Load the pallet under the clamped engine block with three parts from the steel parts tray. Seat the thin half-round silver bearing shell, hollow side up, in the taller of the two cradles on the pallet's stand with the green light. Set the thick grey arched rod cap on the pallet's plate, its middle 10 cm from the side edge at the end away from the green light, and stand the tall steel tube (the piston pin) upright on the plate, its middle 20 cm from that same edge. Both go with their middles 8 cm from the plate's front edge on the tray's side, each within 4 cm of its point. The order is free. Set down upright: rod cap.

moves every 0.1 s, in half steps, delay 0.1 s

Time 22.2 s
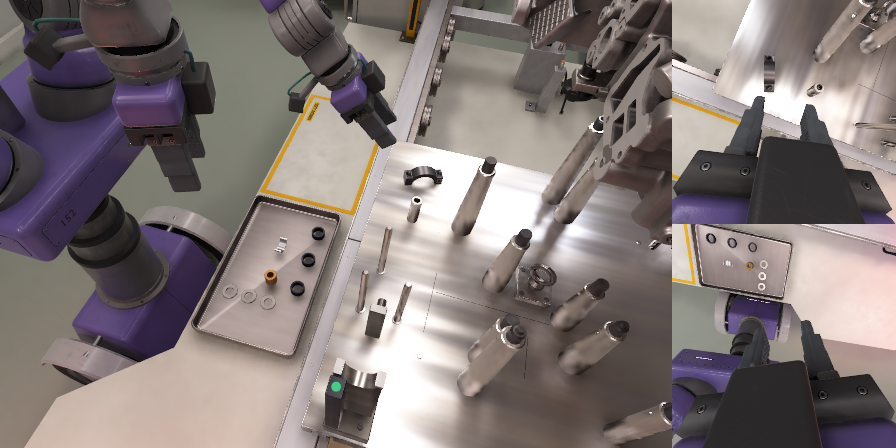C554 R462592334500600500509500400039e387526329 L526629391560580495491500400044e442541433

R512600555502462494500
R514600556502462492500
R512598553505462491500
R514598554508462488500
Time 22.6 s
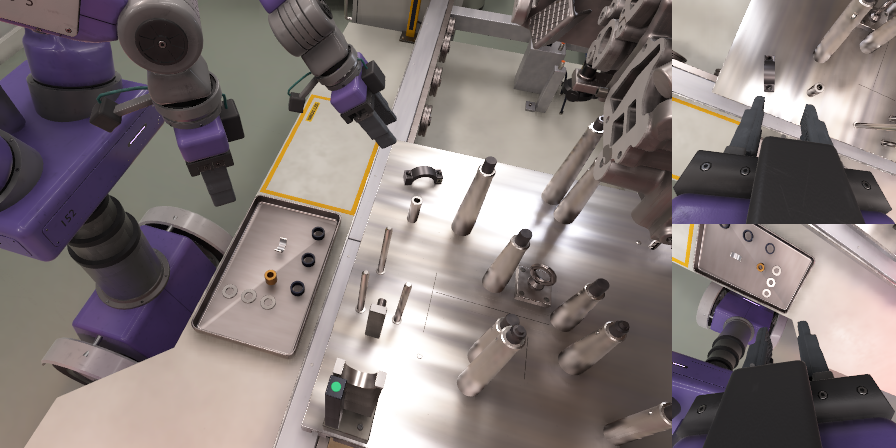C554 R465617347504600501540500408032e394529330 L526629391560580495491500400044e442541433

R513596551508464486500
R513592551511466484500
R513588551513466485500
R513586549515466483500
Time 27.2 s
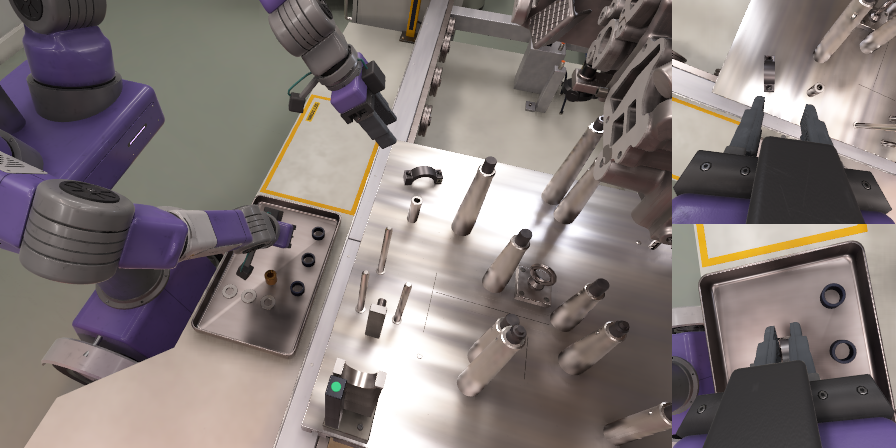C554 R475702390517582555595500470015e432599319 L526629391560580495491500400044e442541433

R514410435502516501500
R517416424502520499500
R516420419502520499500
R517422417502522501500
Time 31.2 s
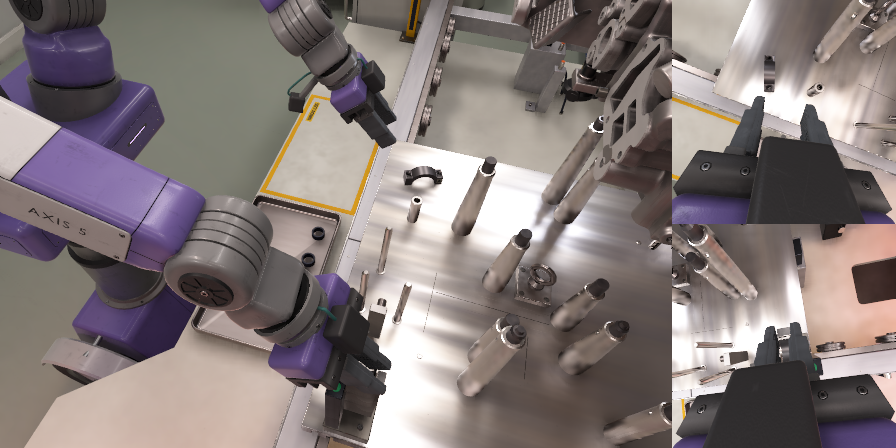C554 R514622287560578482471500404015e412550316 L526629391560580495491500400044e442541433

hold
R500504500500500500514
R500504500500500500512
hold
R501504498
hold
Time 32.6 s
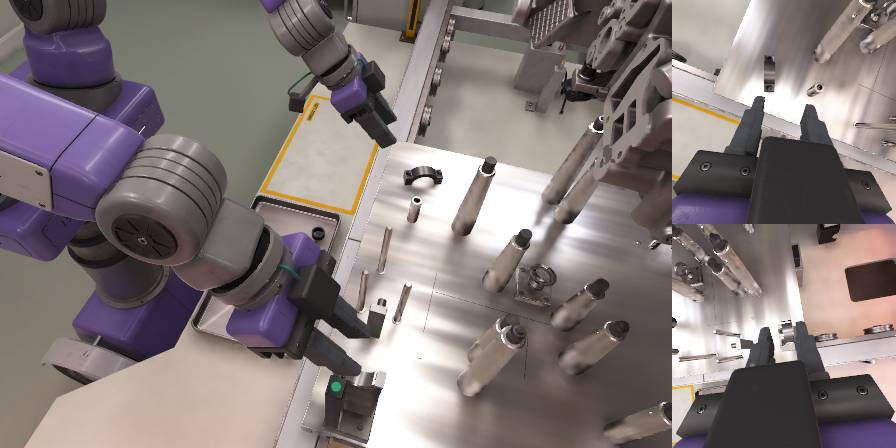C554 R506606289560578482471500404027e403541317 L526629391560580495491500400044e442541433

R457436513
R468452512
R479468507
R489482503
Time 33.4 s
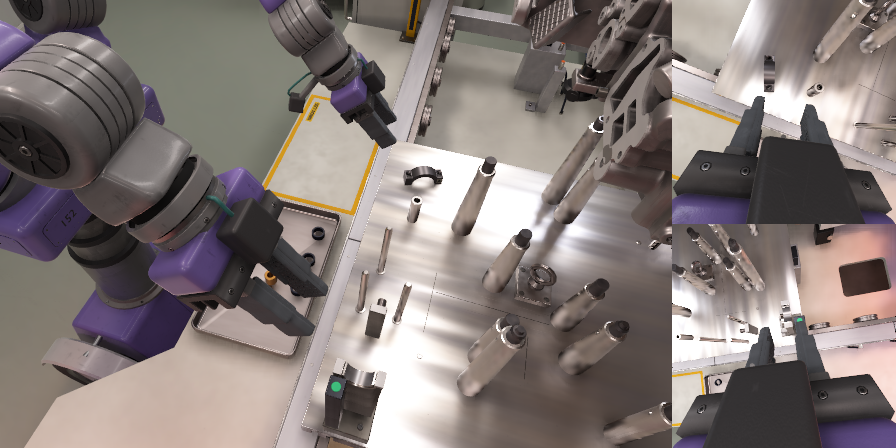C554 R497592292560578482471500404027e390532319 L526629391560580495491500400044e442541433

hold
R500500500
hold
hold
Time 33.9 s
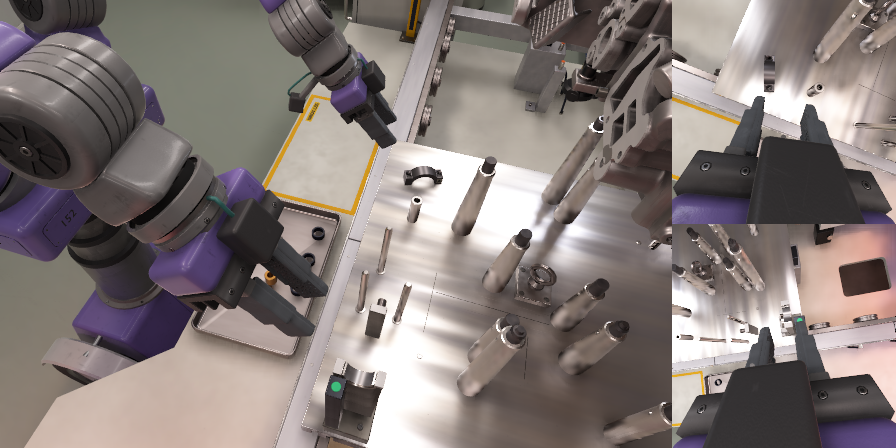C554 R497592292560578482471500404027e390532319 L526629391560580495491500400044e442541433

done
